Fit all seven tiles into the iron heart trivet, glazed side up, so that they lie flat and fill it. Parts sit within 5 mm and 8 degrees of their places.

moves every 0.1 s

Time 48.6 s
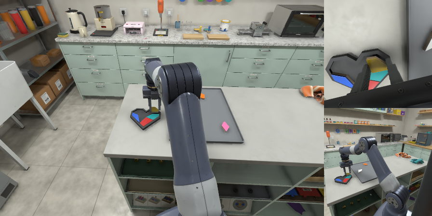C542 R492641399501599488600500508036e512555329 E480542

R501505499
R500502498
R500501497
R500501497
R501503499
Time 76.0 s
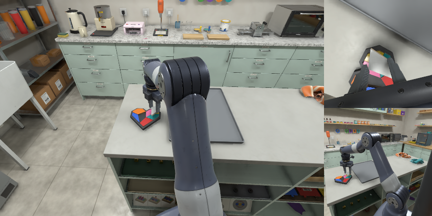C542 R489637395500600500572500431042e513547320 E480542

R452506484500483500500
R465505488500487501500
R479503492500492501500
R490501496500496501500
hold
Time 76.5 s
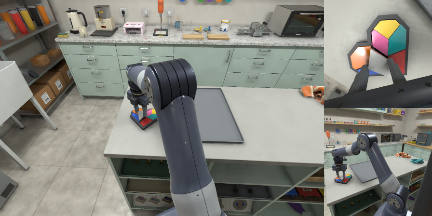C542 R475640390499600500583500445042e506548319 E480542

R501499500500500500500
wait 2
R501501499
R501504500
R501505500
R501505499
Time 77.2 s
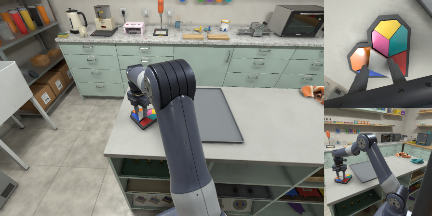C542 R475641390500600500583500444042e506549319 E480542

R501505499
R501505499
hold
hold
hold
hold
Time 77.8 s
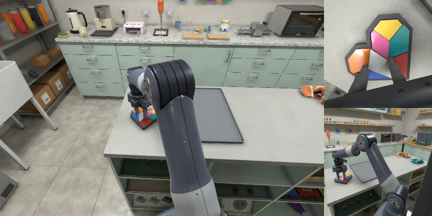C542 R475643390500600500583500444042e506549320 E480542

R501499499500500500514
R501499499500500500507
hold
hold
hold
hold
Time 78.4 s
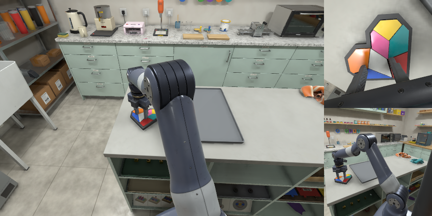C542 R475643390500600500583500444049e506549320 E480542

R500494500
R500488499500500500525
R501484498
R502481496500500500540
R502470494500500500536
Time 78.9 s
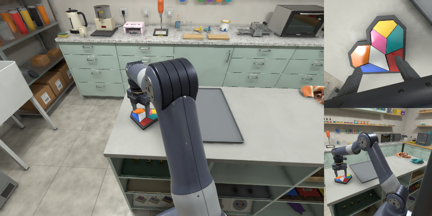C542 R475636389500600500583500444077e507547317 E480542

R503460492500500500537
R503454491
R503456491
R502465493
R501479496
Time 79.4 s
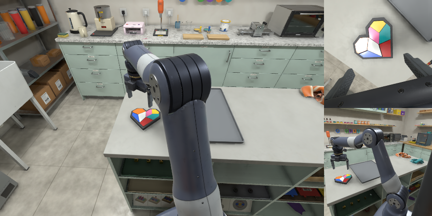C542 R476615385500600500583500444109e510542309 E480542

R501490498
hold
hold
hold
hold
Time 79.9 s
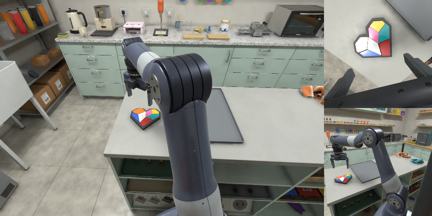C542 R476613385500600500583500444109e510541309 E480542

hold
hold
R501500500
hold
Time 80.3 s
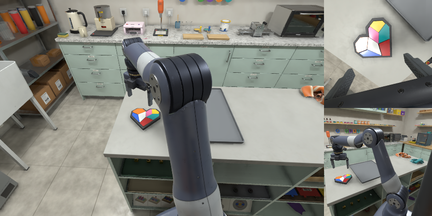C542 R477613385500600500583500444109e510541309 E480542

hold
hold
hold
hold
hold
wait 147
done
